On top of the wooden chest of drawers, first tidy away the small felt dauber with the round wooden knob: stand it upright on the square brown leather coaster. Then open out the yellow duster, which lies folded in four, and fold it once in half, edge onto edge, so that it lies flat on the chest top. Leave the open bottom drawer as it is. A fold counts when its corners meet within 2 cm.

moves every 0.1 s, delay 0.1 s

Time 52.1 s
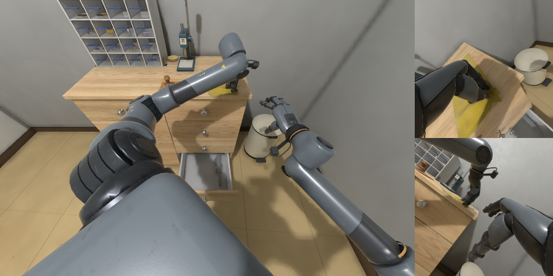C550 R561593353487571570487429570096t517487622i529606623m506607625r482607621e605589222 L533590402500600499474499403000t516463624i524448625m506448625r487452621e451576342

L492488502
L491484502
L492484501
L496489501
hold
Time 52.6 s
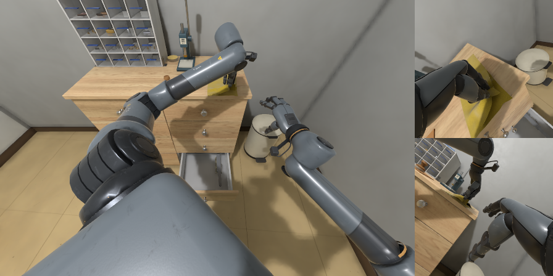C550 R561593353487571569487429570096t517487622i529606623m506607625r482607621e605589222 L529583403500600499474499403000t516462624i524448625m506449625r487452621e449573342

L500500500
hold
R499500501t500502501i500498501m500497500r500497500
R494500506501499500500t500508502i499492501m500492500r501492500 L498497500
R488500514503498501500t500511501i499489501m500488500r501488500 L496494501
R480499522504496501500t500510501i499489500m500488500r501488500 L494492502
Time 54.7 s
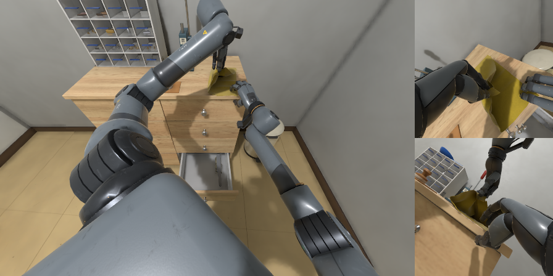C550 R534594391472557577480418553039t517519623i526575624m506575624r485575621e566591255 L516570409500600498474498403000t516462624i524448625m506449625r487452621e445567342

R500501501 L500500500
R500505503499500501500
R501508505e497496504
R501506504e498497503
hold
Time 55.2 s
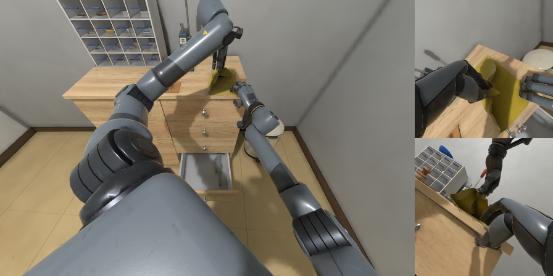C550 R534596393471557577481418554039t517519623i526575624m506575624r485575621e565590257 L516570409499600498475498403000t516462624i524448625m506449625r487452621e445567342

hold
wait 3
R500501500
hold
R500502500
hold
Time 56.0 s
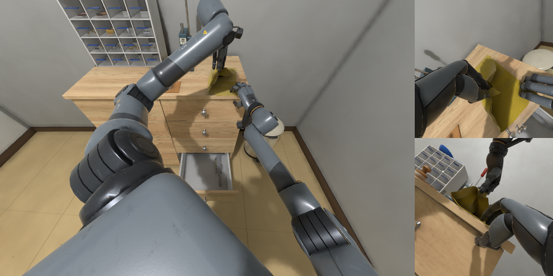C550 R534597393471557577481418554040t517519623i526575625m506575624r485575621e565590257 L516570409500600498475498403000t516462624i524448625m506449625r487452621e445567342

R500502500
hold
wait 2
R500502497m500499500
R500502493i500498500m500498500
R500501491m500498500
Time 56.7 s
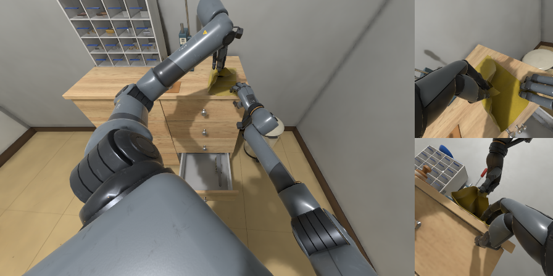C550 R534597392471557577481418554041t517519623i526576625m506576625r485575621e566592255 L516570409500600498475498403000t516462624i524448625m506449625r487452621e445567342

R500501491m500497500
R501502493i500497500
Rm500497500
hold
Rm500496499
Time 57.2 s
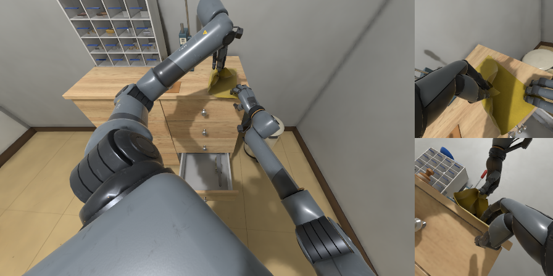C550 R534597389471557577481418554040t517519623i526575625m506575625r485575621e568594253 L516570409500600498474498403000t516462624i524448625m506449625r487452621e445567342

Ri500497500
hold
Ri500496500m500496499
hold
R500499500500500500500i500496499m500496499
R499496500
R499493500499500499500
R499491500i500501500m500499500
R499491500i500502500m500502500
Ri500503500
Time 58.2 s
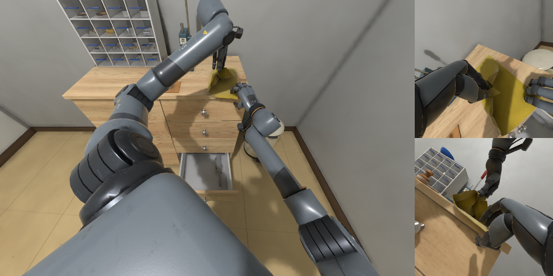C550 R534594389472558576480418554037t517519623i526572624m506572624r485575621e570592253 L516570409500600498474498403000t516462624i524448625m506449625r487452621e445567342

Rm500503500
hold
hold
Rt500504500i500496500m500496500r500495500
Rt500505500
Rr500495500
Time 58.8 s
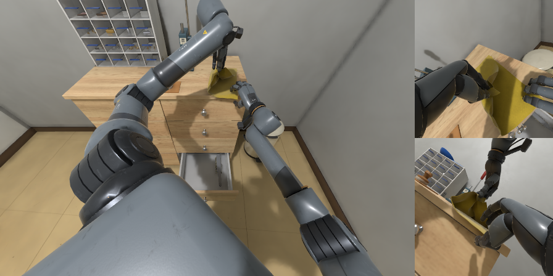C550 R534593389472558576480418554034t517521623i526572624m506572624r485572621e570592253 L516570409500600498475498403000t516462624i524448625m506449625r487452621e445567342

Rt500504500i500496500m500496500r500495500
Rt500503500m500496500r500495500
Rt500503500i500496500r500495500
Rt500503500i500496500m500496500r500495500
Rt500504500m500496500r500495500
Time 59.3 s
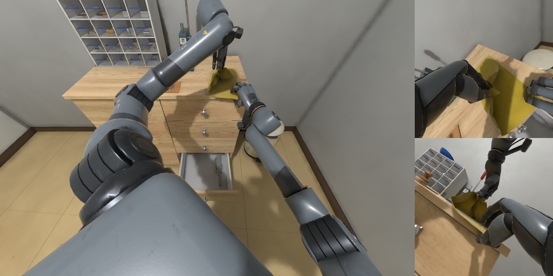C550 R534593389472558576480418554024t517526623i525567624m506567624r486565621e570592253 L516570409500600498475498403000t516462624i524448625m506449625r487452621e445567342

Ri500496500r500495500
Rt500504500i500496500m500496500r500494500
Rt500504500m500496500r500494500
Rt500504500i500496500r501494500
Rt500504500i500496500m500496500r501494500
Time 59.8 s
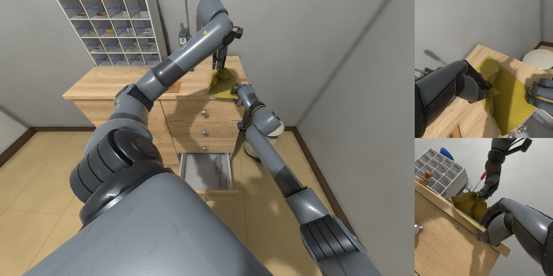C550 R534593389472558576480418554013t517532623i525562624m506561624r487556621e570592253 L516570409500600498475498403000t516462624i524448625m506449625r487452621e445567342

Rt500504500i500496500m500496500r501494500
Rt500504500i500496500m500496500r501494500
Rt500504500i500496500m500496500r500499499
Rt500504500i500496500m500496500
Rt500504500i500496500m500496500
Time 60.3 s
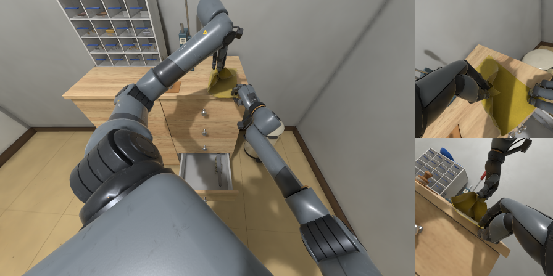C550 R533593389472558577480418554003t517537624i524556625m506556625r487552621e570592254 L516570409500600498475498403000t516462624i524448625m506449625r487452621e445567342

Rt500505500i500495500m500495500
Rt500505500i499494500m500494500
Rt500506499i499493499m500498499
Rt500508499
Rt500507498m500495498
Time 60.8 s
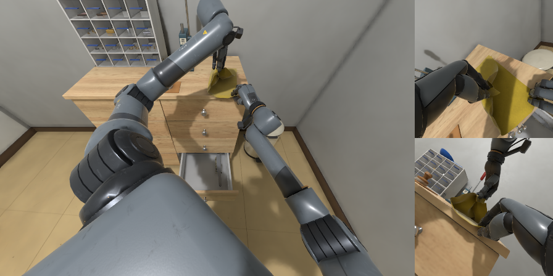C550 R533593389471557577480418554000t517539625i524553626m506556626r487552621e570592254 L516570409500600498475498403000t516462624i524448625m506449625r487452621e445567343

Rt501511496i499492497m500493498
Rt501516494i499490496m500491497r500499500
Ri499489496
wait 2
Rr500499500
hold
R499498501 L499497505501501500500
R497490502r500499500 L497491511502502499500
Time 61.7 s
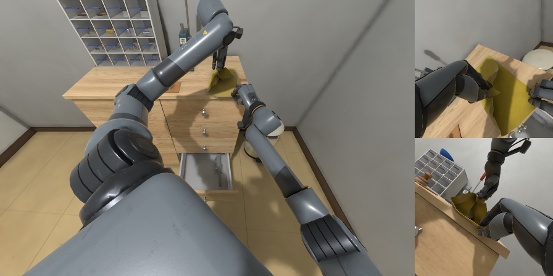C550 R533592389471557577480418554000t516539624i524552625m506555626r487550621e570592254 L516570409499600499474499403000t516462624i524448625m506449625r487452621e445567343

R495480504 L496486518504502498500
R492471504500499500500 L495481523506503498500
R491467503r500499500 L494478525507504498500
R492466503 L494478526507504498500
R491466504500499500500 L494479527508504497500
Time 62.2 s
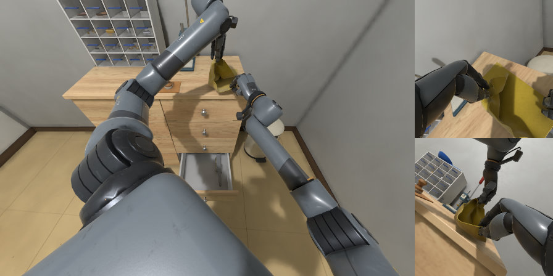C550 R530579390471558576479419554000t516540624i524552625m506553626r487549621e574584258 L514560421503600508469508405000t516462624i524447625m506449625r487452621e447563344

R491467504r500499500 L494479526508503497500
R493471503e507477509 L495482522506503498500
R494477502e506480507 L496486517505503499500
R497487502501499500500r500499500 L498491511504502499500
R499495501
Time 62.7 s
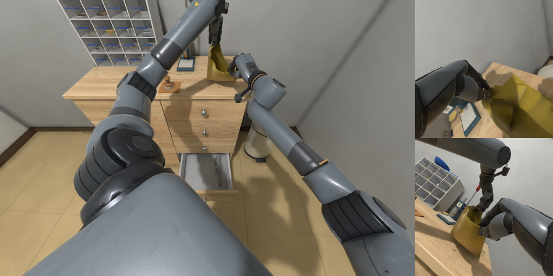C550 R526564392470558576478418554000t516540624i524552625m506553626r487548621e576574262 L511551433507598518463520409000t516462624i524447625m506449625r487452621e449559346

hold
Rr500499499
hold
hold
hold
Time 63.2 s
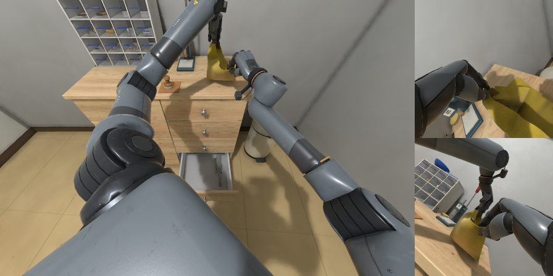C550 R526564392470558576478418553000t516540624i524552625m506553626r487547620e576574262 L511551434507598519463520409000t516462624i524447625m506449625r487452621e449559346

Rr500501500
hold
hold
hold
hold
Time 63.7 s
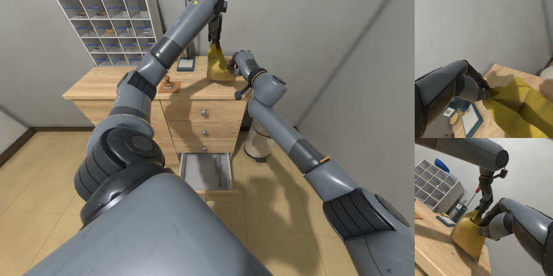C550 R526564392470558576478418553000t516540624i524552625m506553626r487548620e576574262 L511551433507598519463520409000t516462624i524447625m506449625r487452621e449559346

Rr500501500
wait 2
R497493500 L499496502
R493484500500499500500 L497490505501501499500
R488474501500498501500r500501501e503477507 L495484508503502498500
R485466501501498501500e502472508 L493479511504502498500
R484462501501498500500 L493475513505503498500
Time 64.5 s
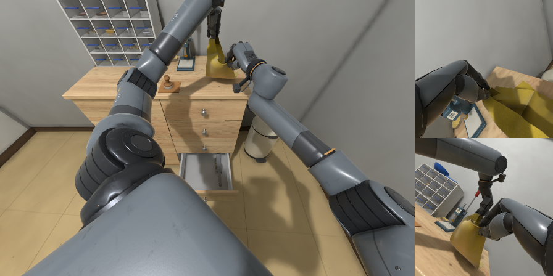C550 R520552393467557575478418552000t515540624i524552625m506553625r487550621e577565265 L508543438510597523461525411000t516462624i524447625m506449625r487452621e450556346

R483461502501498500500r500499500 L493474514505503498500
R483461502502497501500 L492473514505503498500
R483462501502497501500 L492473514505503498500
R483462501501498501500 L493474514505503498500
R483461501501498501500r500499500 L493474514505503497500
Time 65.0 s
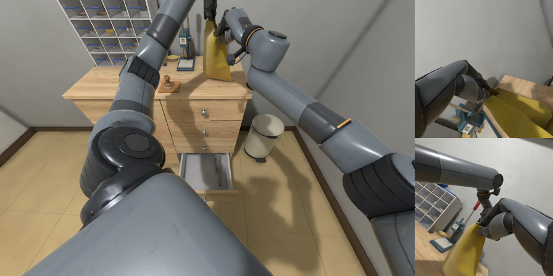C550 R511531394463555575476416550000t515540624i524552625m506553625r487548621e573549269 L504529446516594530457534416000t516462624i524447625m506449625r487452621e455548348

R483462501501498501500 L493475513505503498500
R484463502502498500500 L493477512505503498500
R487470501502498500500 L495482509504502498500
R491478500r500499500 L497487506502501499500
R495488500500499501500 L499493503501501500500
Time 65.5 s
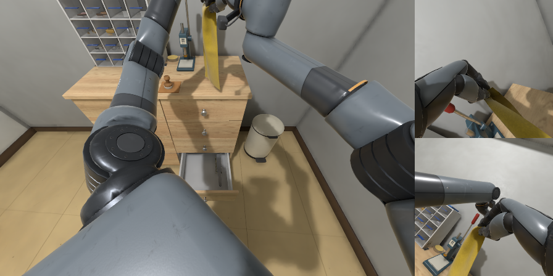C550 R504515395460553575475415547000t515540624i524552625m506553625r487547621e566535271 L502519451520592535455540420000t516462624i524447625m506449625r487452621e460540349

L500497501
L500499501501500500500
Rr500499500
L500500500
R500499499
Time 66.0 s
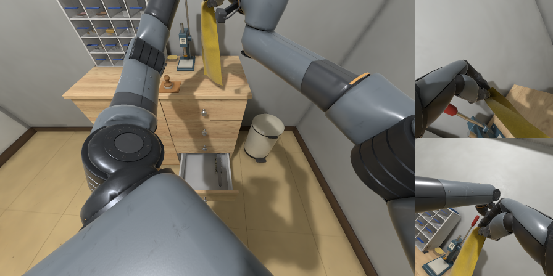C550 R504515395460553574475415547000t515540624i524552625m506553625r487546621e565535271 L501518451520591536455541421000t516462624i524447625m506449625r487452621e461540349

hold
hold
hold
hold
hold
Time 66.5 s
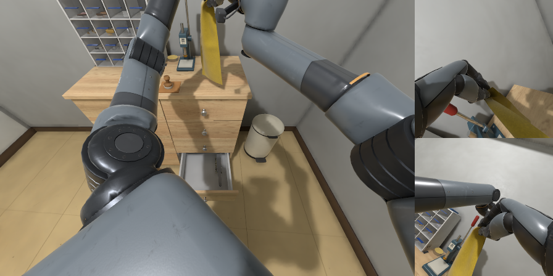C550 R504515395460553575475415547000t515540624i524552625m506553625r488546621e565534271 L501518451520591536455541421000t516462624i524447625m506449625r487452621e461540349

hold
hold
hold
hold
hold
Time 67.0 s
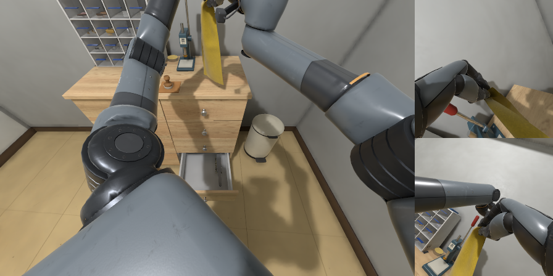C550 R504515395460553575475415547000t515540624i524552625m506553625r488546621e565534271 L501518451520591536455541421000t516462624i524447625m506449625r487452621e461540349

hold
hold
hold
hold
hold
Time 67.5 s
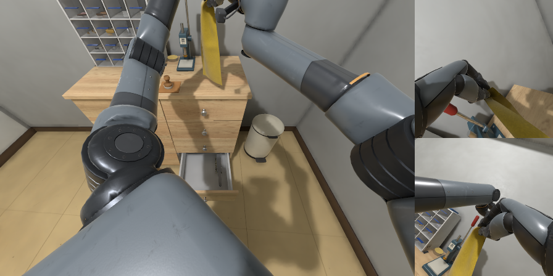C550 R504515395460553575475415547000t515540624i524552625m506553625r488546621e565534271 L501518451520591536455541421000t516462624i524447625m506449625r487452621e461540349

hold
hold
hold
hold
hold
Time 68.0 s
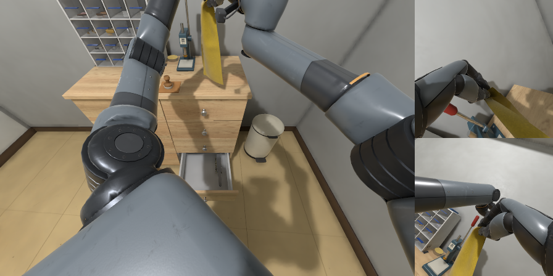C550 R504515395460553575475415547000t515540624i524552625m506553625r488546621e565534271 L501518451520591536455541421000t516462624i524447625m506449625r487452621e461540349

R504508499500502499500 L504508498
R508516499499505499500 L508516497500499499500
R513518499499508499500 L516519498501497499500
R517516499499510499500e515506496 L523517498501497499500
R523512498498513499500e517499494 L528513498501497500500
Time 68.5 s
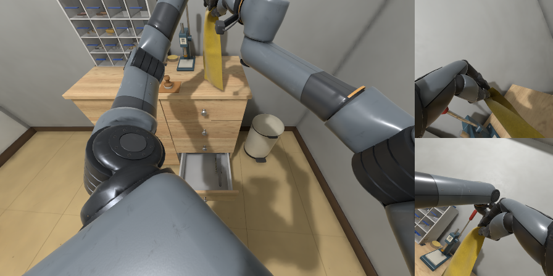C550 R509522395469555578479416551000t515540624i524552625m506553625r488546621e571539270 L508526450520591537458542420000t516462624i524447625m506449625r487452621e459547349

R528509499497516499500e515495494 L530509499501496500500
R527508499497517499500e512494494 L531508499502496499500
R526507499498516500500e509494496 L529509500502496499500
R525509500497513500500e507496497 L529510500502497499500
R526511500497511499500 L529511500503499498500
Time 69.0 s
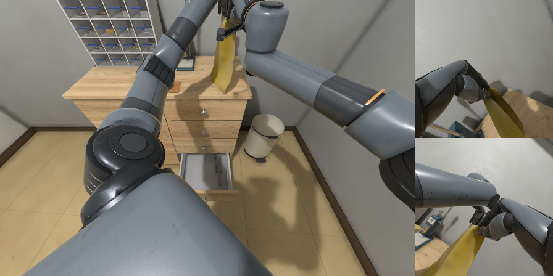C550 R526528395494559580496419559000t516540624i524552625m506553625r488546621e577537267 L526531451518589542464545418000t516462624i524447625m506449625r487452621e467550350

R526513500496510499500 L528513500503500498500
R527513500496509500500 L527515500503500499500
R526514500497509500500 L527515500503500499500
R526516500497509500500 L527516500503500499500
R525518500496508500500 L526518500502501499500
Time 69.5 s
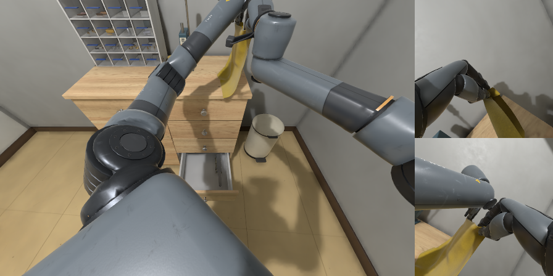C550 R539535395507564577505423563000t516540624i524552625m506553625r488546621e581539266 L539539451520587546465550421000t516462624i524447625m506449625r487452621e473556349

R524519501496506500500e506502497 L524520500502501499500
R523520501497505501500 L523520501502501499500
R522519500497505501500 L522520501502501499500
R519517500497505500500 L520517500
R515513500498504500500 L514513500501500499500
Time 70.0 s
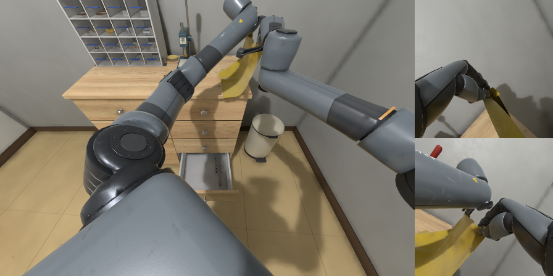C550 R553546395514569571513427567000t516540624i524552625m506553625r488546621e584542264 L552550452522585548465553423000t516462624i524447625m506449625r487452621e480560348

R507507499 L507506499
R502502499 L502503499
hold
hold
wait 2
R506505500499500500500 L505505500501501500500e499499500
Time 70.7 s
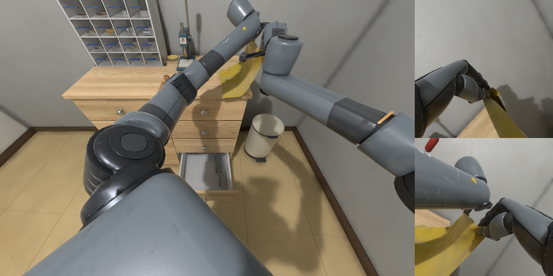C550 R554547395515569571514428568000t516540624i524552625m506553625r488546621e585543264 L554551452523585548465553423000t516462624i524447625m506449625r487452621e481561348

R513511500 L510511500502502500500
R520518499499500500500 L516517500502502499500
R523523499498500501500 L520521499503503498500
R524523500498500501500 L521522499503503498500
R523523499498500500500e508509495 L520522499503503498500
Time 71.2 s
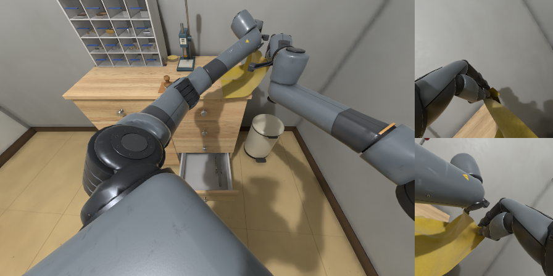C550 R564558395514571569514430570000t516540624i524552625m506553625r488546621e589548262 L562561452526582551463557427000t516462624i524447625m506449625r487452621e484565346

R523523499498500500500e508508494 L520523499503503498500
R524523499e507511496 L520524499503503499500
R523525499498501501500e505513496 L520524499503503499500
R522524500e503512496 L520523499503503498500
R521525499499502500500 L518524499503503498500
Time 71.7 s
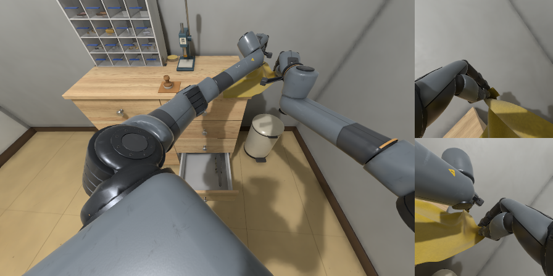C550 R578572395515573566516432572000t516540624i524552625m506553625r488546621e592554259 L574575452532578554460563433000t516462624i524447625m506449625r487452621e491570343

R521524499499502500500 L517522499503503498500
R517520500499501501500 L515518499503502498500
R512513500499501501500 L511513500502502499500
R506506499 L505507500
R501502499
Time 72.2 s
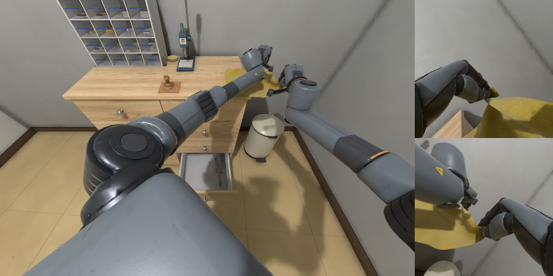C550 R584580395516575565518433572000t516540624i524552625m506553625r488546621e592559258 L580582452535576555459565437000t516462624i524447625m506449625r487452621e498571340

hold
hold
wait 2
R493493500500499500500 L494494500499499500500
R485487500 L488489500498498501500
R479482499500499499500 L483484500497498502500
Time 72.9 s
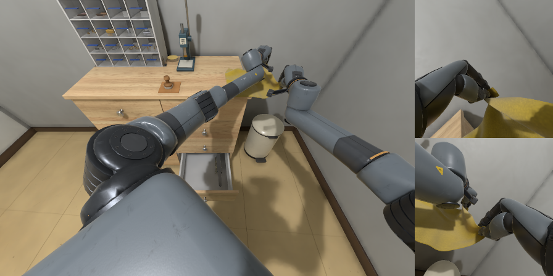C550 R581578395515575565517433573000t516540624i524552625m506553625r488546621e592558258 L577580452534577554459564435000t516462624i524447625m506449625r487452621e495571341

R476480499500498499500e499486504 L481482500497498502500
R475480500500498500500e498483503 L479483500497497502500
R474482500500498500500 L478485500496497502500
R472486500500498500500 L477487500494497503500
R470490499499498500500 L475491500493496504500
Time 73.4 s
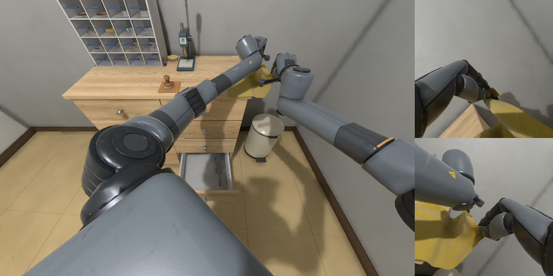C550 R567568394513574565514433573000t516540624i524552625m506553625r488546621e590551261 L566571451528582550461557428000t516462624i524447625m506449625r487452621e485569345

R469495499499498500500 L474496500492496504500
R469500500499498500500 L475500501492496504500
R470506501499498500500 L476505501491494504500
R472512500498498500500 L477510501491493504500
R475517500e488505506 L479513501491493504500
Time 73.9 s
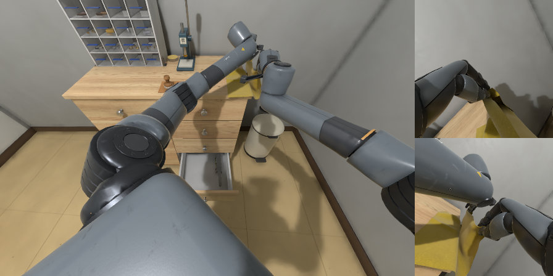C550 R551570394511576564512435575000t516540624i524552625m506553625r488546621e584551264 L552573451517590539465543417000t516462624i524448625m506449625r487452621e480567347

R476520500498499501500e488506505 L480515501491492504500
R476521500498499501500e487508505 L481516501492492503500
R477520500498498500500 L482516501492493503500
R481517500 L486512501494495503500
R485513499499499500500 L491508500496497502500
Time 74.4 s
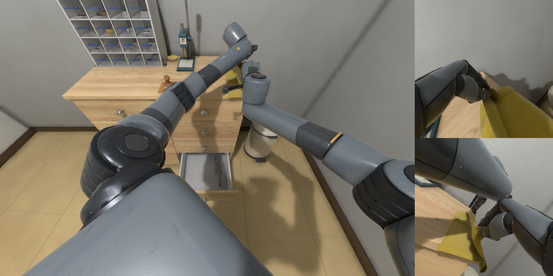C550 R538581394509578562510438578000t516540624i524552625m506553625r488546621e577556267 L542582451508596527474528407000t516462624i524448625m506449625r487452621e479567347

R492507499 L496504500498498501500
hold
L500499499
hold
hold
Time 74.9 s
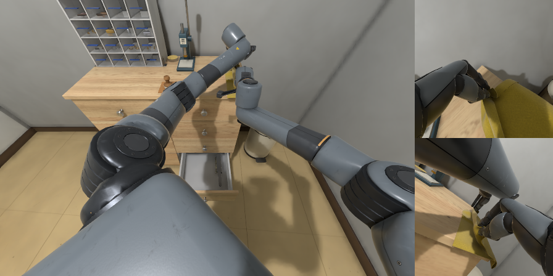C550 R536583394509579561510438578000t516540624i524552625m506553625r488546621e576557267 L540583451507597525476526407000t516462624i524448625m506449625r487452621e479567347

hold
hold
R499493500500499502500 L499496500499498498500
R498486500501498504500 L497490501498496495500
R498478500503497505500 L495484501497494491500
R497473500504497506500e507492498 L493479500497492488500e493496502
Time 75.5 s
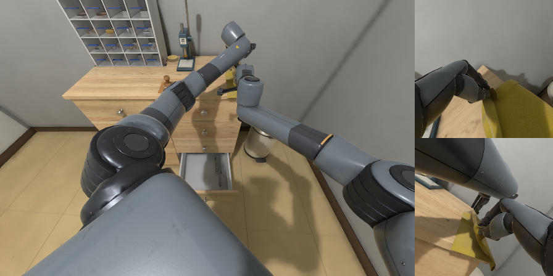C550 R536577394503578563511437577000t516540624i524552625m506553625r488546621e577556267 L540579452513596523483525405000t516462624i524448625m506449625r487452621e479566347

R496470500505496507500e508491498 L492477500497491487500e491495502
R496468500505495507500 L491476501496490487500
R496468499505495507500 L491477501495490487500
R495468499505496507500 L492476501496490486500
R493469500505496508500 L491477500496490486500
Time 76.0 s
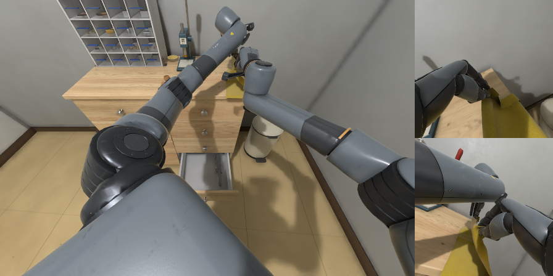C550 R533562394489572569513433573000t516540624i524552625m506553625r488546621e580552266 L536568452531593521504520402000t516462624i524448625m506449625r487452621e476564348

R491469500504495508500 L490478500496490487500
R489470500503494508500e500490500 L489478500496490487500
R488470500502494508500 L489477500496491487500
R486471500501494508500 L486475501495491487500
R484472501501494508500 L482472501494490487500
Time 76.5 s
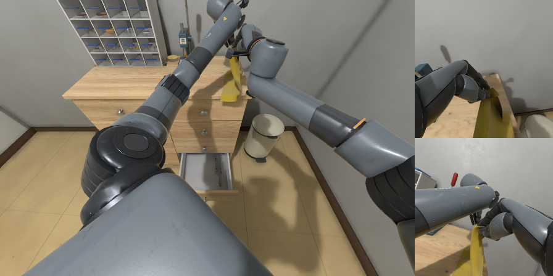C550 R526543395470565570517431571000t516540624i524552625m506553625r488546621e579547267 L530553452552583522528507404000t516462624i524448625m506449625r487452621e475562348

R482473501501495508500 L478470501494490487500
R481473500501495508500 L476468501493490488500
R482473500501495508500 L474467501493490488500
R482474500501494508500 L473468500493491488500
R483474500501494507500e490485503 L472469501493491488500
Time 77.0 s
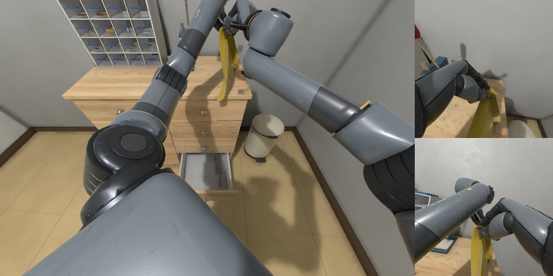C550 R516530395455559567519433572000t516540624i524552625m506553625r488546621e574541269 L519537453565572523544489411000t516462624i524448625m506449625r487452621e473553350

R482474500501494507500e488485504 L473469501493491488500
R483475500501495508500e487488504 L474469500493491488500
R484478500501496507500e488487502 L476472500494491490500
R488482500501496505500e491488500 L482479501495493492500
R492488500501497503500e493491501 L489487500497496495500
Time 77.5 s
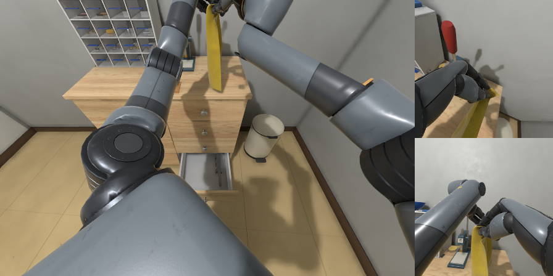C550 R507517395442551563521435573000t516540624i524552625m506553625r488546621e568533270 L505521453576560527553468422000t516462624i524448625m506449625r487452621e473542350

R497494500501499502500 L495493500499498498500
hold
hold
L500500500500500500500
hold
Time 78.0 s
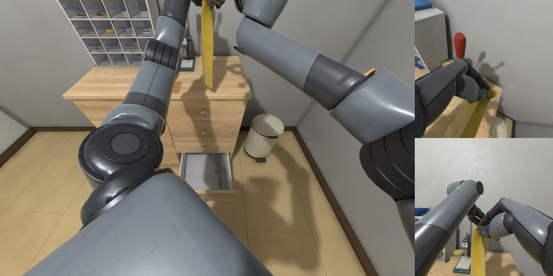C550 R505514395439549562521435573000t516540624i524552625m506553625r488546621e567533270 L503519453577558528554464424000t516462624i524448625m506449625r487452621e472540350

hold
hold
hold
hold
hold
